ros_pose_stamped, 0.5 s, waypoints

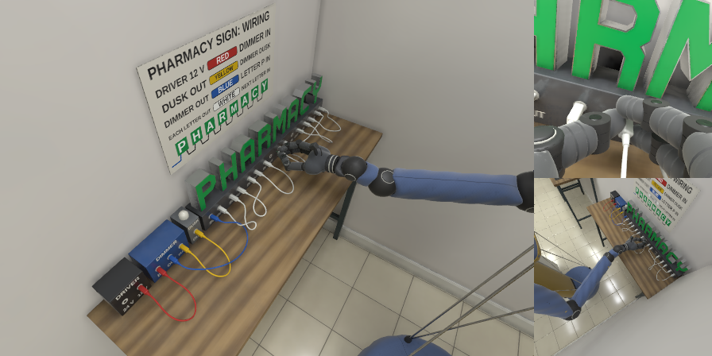R 820 -237 896, 97 -1 -26, 4 -98 20, 0, tips 0 -9 175, 15 3 175, -15 16 179. Base. Camera 427 470 1608, 38 -58 -72, -83 -56 1
pose: {position: {x: 0.8204, y: -0.2374, z: 0.8965}, orientation: {x: 0.789, y: 0.076, z: 0.606, w: 0.067}}
gripper: {position: 0.0000}
thumb: {thumb_x: 0.0000, thumb_y: -0.0089, thumb_z: 0.1754}
index: {index_x: 0.0152, index_y: 0.0031, index_z: 0.1747}
middle: {middle_x: -0.0152, middle_y: 0.0158, middle_z: 0.1792}
base: {forward: 0.0000, left: 0.0000, turn_left: 0.000}

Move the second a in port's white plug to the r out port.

pose: {position: {x: 0.8275, y: -0.2293, z: 0.8727}, orientation: {x: 0.790, y: 0.059, z: 0.609, w: 0.040}}
thumb: {thumb_x: 0.0000, thumb_y: 0.0007, thumb_z: 0.1707}
index: {index_x: 0.0152, index_y: 0.0023, index_z: 0.1745}
middle: {middle_x: -0.0152, middle_y: 0.0023, middle_z: 0.1737}
base: {forward: -0.0006, left: 0.0005, turn_left: 0.000}
